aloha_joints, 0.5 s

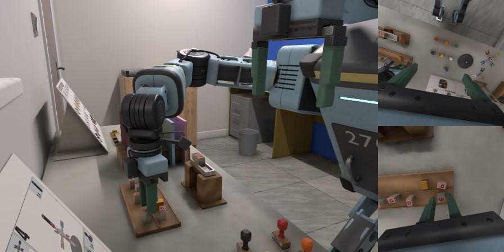R joints -46 142 69 89 98 -76 45, 578 -230 50, 0 0 -100, -5 100 0, 27. L joints 142 9 -71 91 -70 110 -92, 432 -6 312, 0 0 -100, 0 100 0, 110. Torso joints 307. Base. Camera 735 265 365, -45 -86 -26, -89 46 -1
[2.475, 0.160, -1.246, 1.581, -1.230, 1.926, -1.607, 1.00, -0.811, 2.478, 1.212, 1.553, 1.717, -1.324, 0.793, 0.25, 0.307, 0.000, 0.000, 0.000]

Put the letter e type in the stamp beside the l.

[2.475, 0.160, -1.246, 1.580, -1.230, 1.926, -1.607, 1.00, -0.821, 2.481, 1.206, 1.551, 1.711, -1.311, 0.794, 0.25, 0.307, 0.000, 0.000, 0.000]
